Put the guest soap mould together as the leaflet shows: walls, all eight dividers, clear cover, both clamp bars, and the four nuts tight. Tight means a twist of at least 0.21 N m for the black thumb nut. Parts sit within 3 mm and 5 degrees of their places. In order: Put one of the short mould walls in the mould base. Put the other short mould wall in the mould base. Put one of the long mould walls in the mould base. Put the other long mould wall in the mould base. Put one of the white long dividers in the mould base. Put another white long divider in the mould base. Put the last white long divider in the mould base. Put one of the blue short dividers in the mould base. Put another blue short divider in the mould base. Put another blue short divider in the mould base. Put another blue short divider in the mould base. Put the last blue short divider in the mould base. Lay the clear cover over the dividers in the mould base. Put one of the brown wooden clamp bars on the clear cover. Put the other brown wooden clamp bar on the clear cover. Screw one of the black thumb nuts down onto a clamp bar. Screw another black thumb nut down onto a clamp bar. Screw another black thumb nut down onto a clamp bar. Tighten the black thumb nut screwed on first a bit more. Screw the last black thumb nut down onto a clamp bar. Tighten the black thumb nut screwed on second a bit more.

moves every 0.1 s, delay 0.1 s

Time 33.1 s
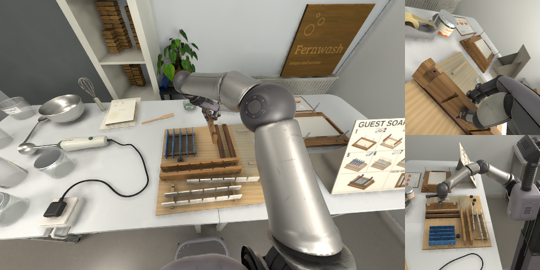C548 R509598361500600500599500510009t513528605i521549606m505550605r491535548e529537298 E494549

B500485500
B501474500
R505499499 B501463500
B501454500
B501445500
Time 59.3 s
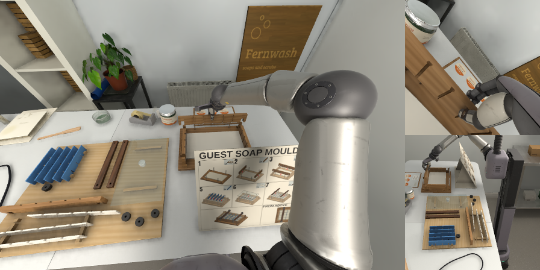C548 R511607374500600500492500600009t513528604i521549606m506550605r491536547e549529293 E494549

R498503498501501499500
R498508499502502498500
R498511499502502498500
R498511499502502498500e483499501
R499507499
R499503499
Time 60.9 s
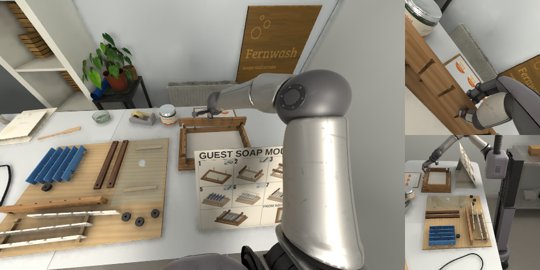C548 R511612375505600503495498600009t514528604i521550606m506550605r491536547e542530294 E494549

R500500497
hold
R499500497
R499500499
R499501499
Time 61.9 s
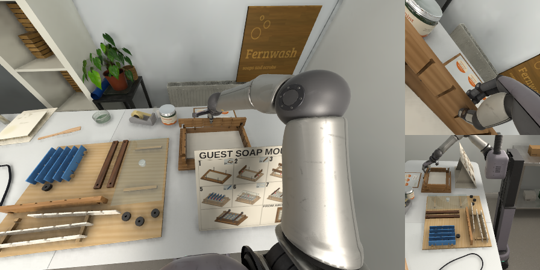C548 R511613375504600503495497600009t514528604i521549606m506550605r491536547e542530294 E494549

R500503498
R500504499
R500504500500500500500
hold
hold
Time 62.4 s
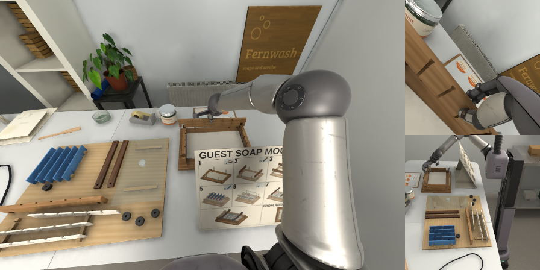C548 R511613375504600503495497600009t514528604i521549606m506549605r491536547e542530295 E494549

hold
R499499500499500500500
R499496500
R500495500
hold
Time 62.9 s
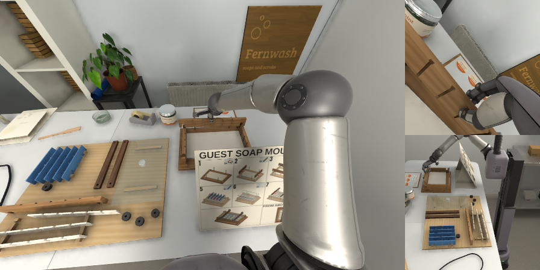C548 R511613375503600503495498600009t514528604i521549606m506549605r491536547e543530294 E494549

hold
hold
hold
R498498498
R498497497501500499500
R498498497501500498500
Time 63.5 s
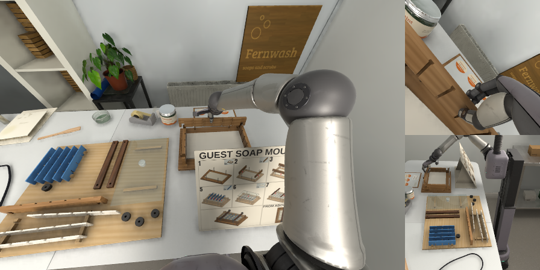C548 R511612374503600503495498600009t514528604i521549606m506550605r491536547e543530294 E494549

hold
R499500499
hold
R500500501
hold
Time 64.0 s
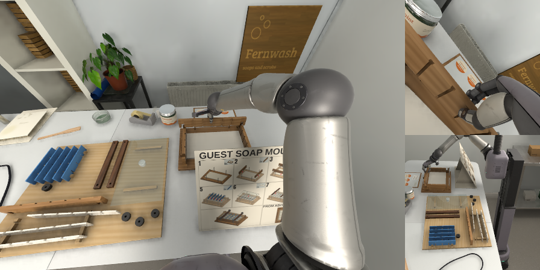C548 R511612374505600503495497600009t514528604i521549606m506550605r491536547e542529294 E494549

R499500500
R499501498
R499502497
hold
R499500497500500501500
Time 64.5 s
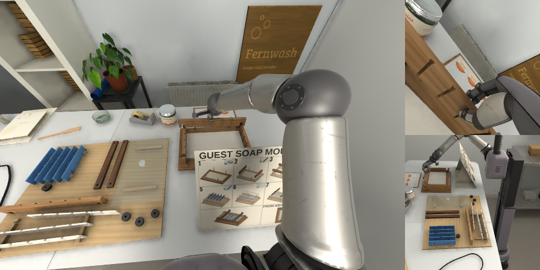C548 R511613374505600503495497600009t514528604i521549606m506550605r491536547e542529294 E494549

R499501498
R499501500
hold
R499502500
R500503499
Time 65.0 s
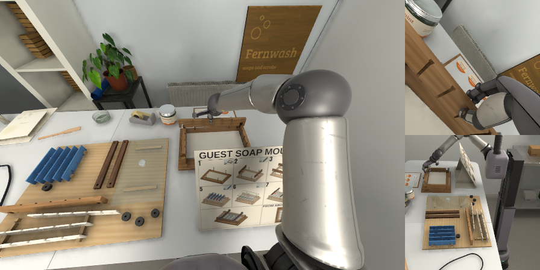C548 R510613375504600503495497600009t514528604i521549606m506550605r491536547e542530294 E494549

hold
Rt501518493i496488495
R499502499499500500500
hold
hold
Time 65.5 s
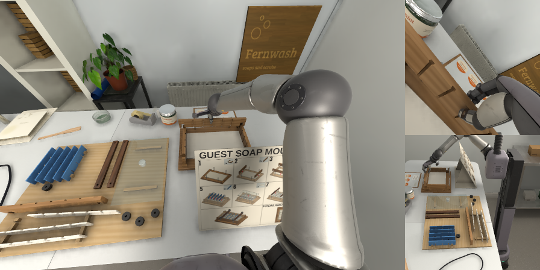C548 R510613375504600503495497600009t513528604i519549606m506549605r491536547e542530294 E494549

R500502499
R500502499500500500500
R501498500
R501494500499500501500
R501493501
R500494500
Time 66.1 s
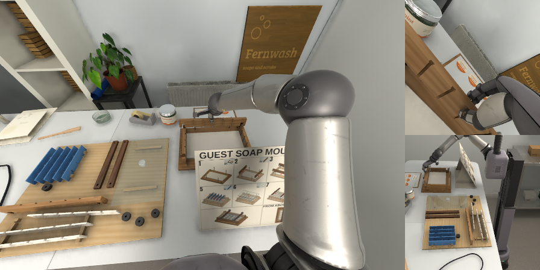C548 R511612374503600502495498600009t513528604i519549606m506549605r491536547e543530294 E494549

hold
hold
hold
R498499499501498499500
R498500500502497498500
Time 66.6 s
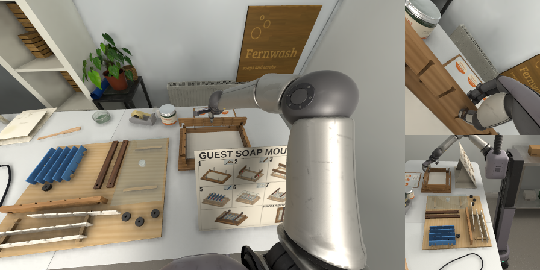C548 R511612375502600502495498600009t513528604i519549606m506549605r491536547e544530294 E494549

R497500500503497497500
R497500499503498497500
hold
R499500498
R500500498500499499500
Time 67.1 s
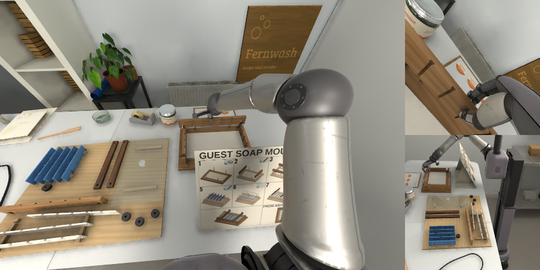C548 R510612375506600505491495599009t513528604i519549606m506549605r491536547e542529294 E494549

R500500497
hold
R499499496
R499500498t501518494i499489496
R499501499
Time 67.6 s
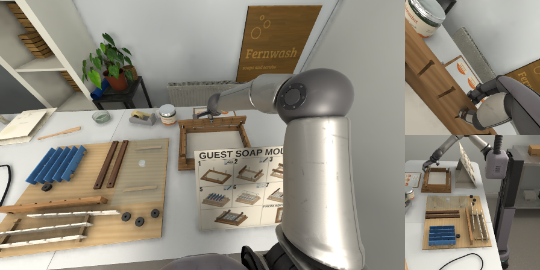C548 R510613374506600505490495599009t513528604i519549606m506549605r491536547e542529293 E494549

R499501501
R499501501
R499500500500500501500e497500500
R500500498e497499499
Re497498499
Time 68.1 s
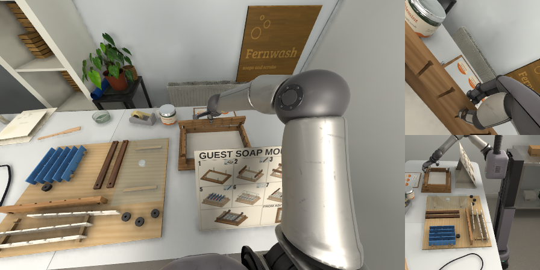C548 R510614375506600505491496599009t513527604i520549606m506549605r491536547e541530294 E494549

R499499497
R499500498
R499501499500500501500
hold
hold
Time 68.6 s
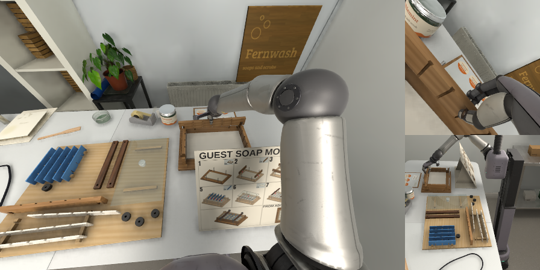C548 R510614374505600505491495599009t513527604i520549606m506549605r491536547e540529294 E494549

hold
R500497499500501499500
R500495499
R500495499t501519492i498490496m499492496
R500497498
hold
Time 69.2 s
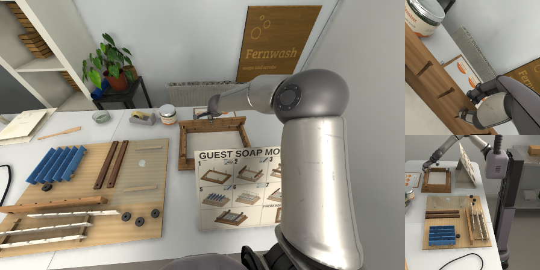C548 R511614375505600505492496600009t513528604i520549606m506549605r491536547e541529294 E494549

R500499499
R499499500
R499500501500500501500
R499501500
R500501499
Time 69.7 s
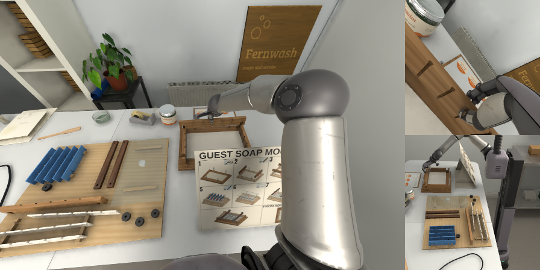C548 R511614375505600505492496600009t513528604i520549606m506549605r491536547e541529294 E494549

hold
hold
hold
R499497498
R498495498501500499500
hold
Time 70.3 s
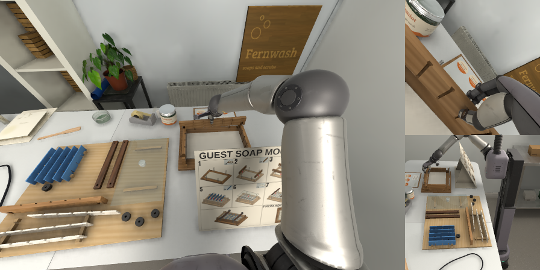C548 R511614375504600505492496600009t513528604i520549606m506549605r491536547e541530294 E494549

R498497499
R499499499500499500500
R499500498
R500500497
R500500496
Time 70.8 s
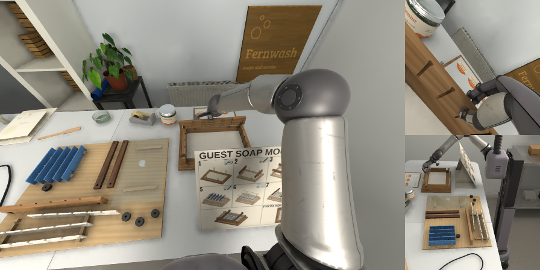C548 R511614375505600505491495599009t513528604i520549606m506549605r491536547e541529294 E494549

R500500497500500500500
R499500499500500501500
R499500500
hold
hold
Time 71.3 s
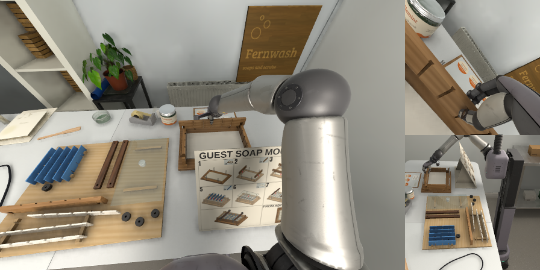C548 R511614374504600505491495599009t513528604i520549606m506549605r491536547e541529294 E494549

hold
R500503499
R500508499
R501511499499500500500
R500511499
R500508499
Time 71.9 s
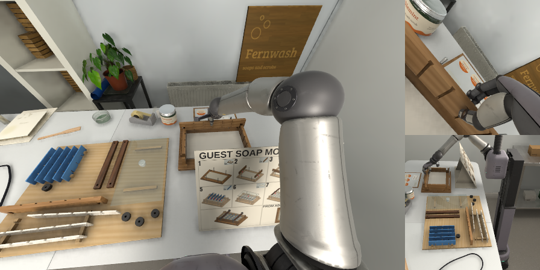C548 R511617374504600505491496600009t513528604i520549606m506549605r491536547e540530294 E494549

R500504499
R500501499
R501499499
R501499499
R501500499
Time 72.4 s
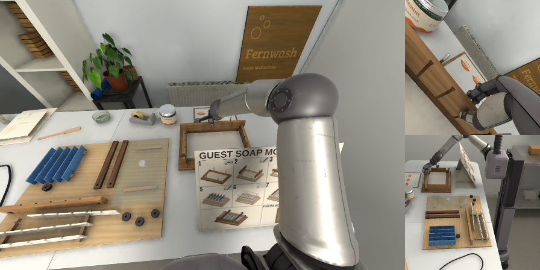C548 R512619375503600504491496600009t513528604i520549606m506549605r491536547e540531295 E494549

hold
R500500499
hold
R499501499
hold
hold
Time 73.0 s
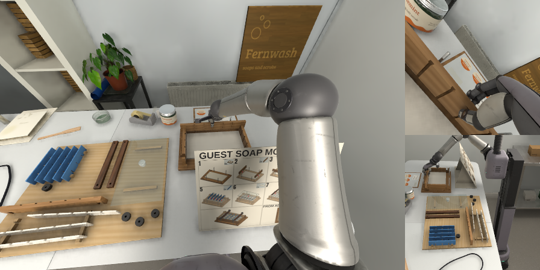C548 R512620375503600504491496600009t513528604i520549606m506549605r491536547e540532296 E494549

hold
hold
R499504498
R499509498t502519493i497489495
R499514498501500500500
R499513499
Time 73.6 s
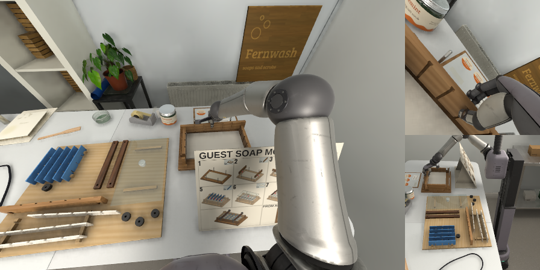C548 R512621375503600504491496600009t513528604i520549605m506549605r491536547e539532296 E494549

R499508499
hold
hold
hold
hold
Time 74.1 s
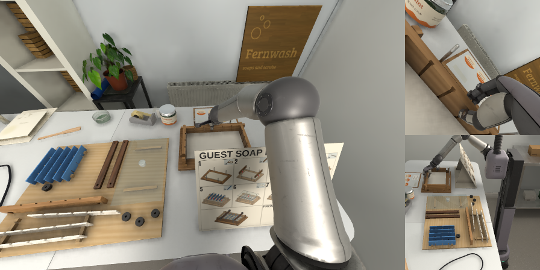C548 R512625375503600505491495600009t513528604i519549605m506549605r491536547e535533297 E494549

R500500499t502514495i499492497m499494497
Rt500505499i500497499m500498499
Rt500499500i500501500m500501500
R499498499t500498500i500502500m500502500
R499488499t500497500i499503500m500503500
R499474499t500496500i500504500m500504500
R498459498500503500500t500493500i500508500m500508500r500499504
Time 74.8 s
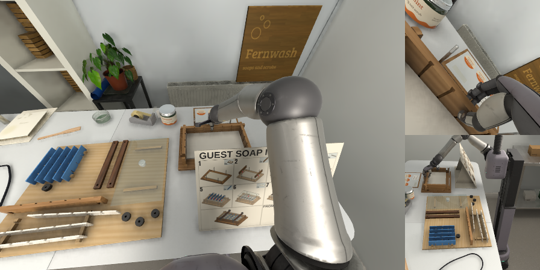C548 R512623374503600505491495600015t513525604i519552605m505552605r491536547e536533296 E494549

R496453496500507500500t500495500r500498505e512482486
R491458494500513500500r500498506e497482485
R488469492499517501500r500499505e484485487
R485482491499521501500e476490490
R484491490499522501500i501500500
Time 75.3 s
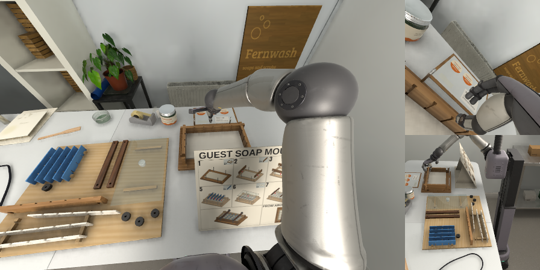C548 R509607373503600504507496600028t513520604i519559605m505559605r492533554e539526291 E494549

R484496490499523501500
R485498490499523501500
R485498491499523502500
R486499490499523502500
R486499491499522502500
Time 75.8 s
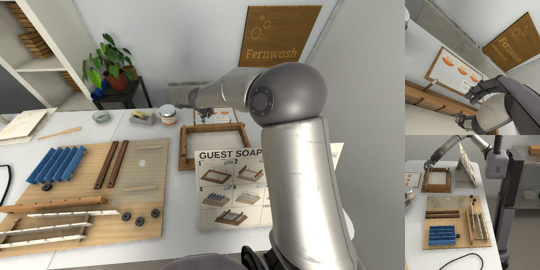C548 R503606369502600501540498592028t513519604i520559605m505560605r491534555e528525289 E494549

R486500491499521501500
R488499492499517501500
R491499493499513500500
R495499496500508500500
hold
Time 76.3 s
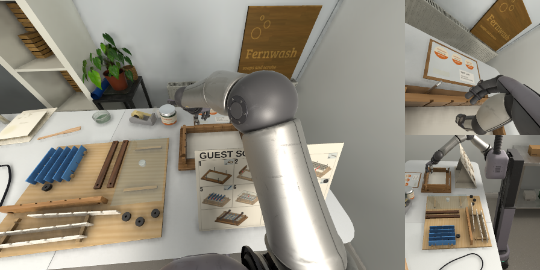C548 R498606366500600500562500579028t513519604i520559605m505560605r491534555e521528289 E494549

hold
hold
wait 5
B499504500
B494514500
R499499499 B488528500
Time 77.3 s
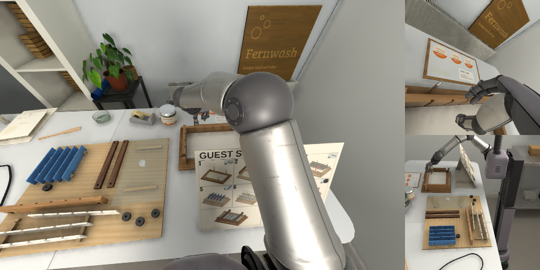C548 R498606366500600500564500577028t513519604i520559605m505560605r491534555e520528289 E494549

B482541500
B479551500
B477555500
B478554500
B480548500
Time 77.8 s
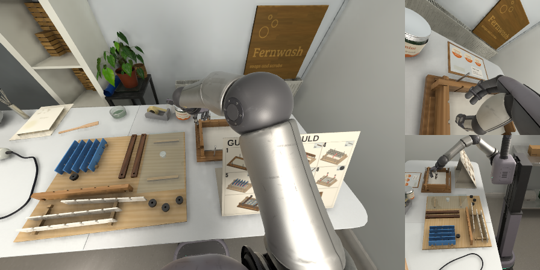C548 R498606366501600500564499577028t513519604i520559605m505560605r491534555e523528291 E494549

B485537500
B491522500
B496509500
B499508500
B499515499
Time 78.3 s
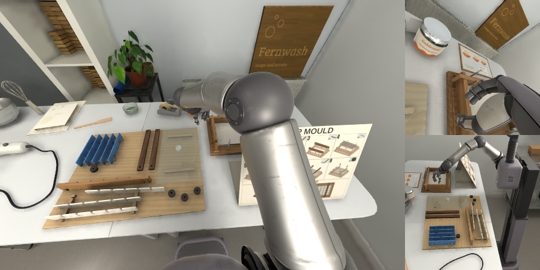C548 R499606366501600500564499577028t513519604i520559605m505560605r491534555e522529290 E494549

B498526499
B496536500
B495546500
B494554500
B493560500
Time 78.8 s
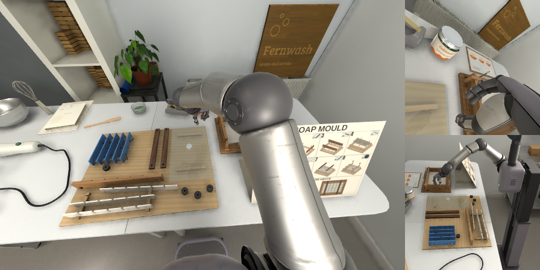C548 R498606366500600500564500577028t513519604i520559605m505560605r491534555e522529290 E494549

B492565500
B492569500
B492571500
B492572499
B492572499
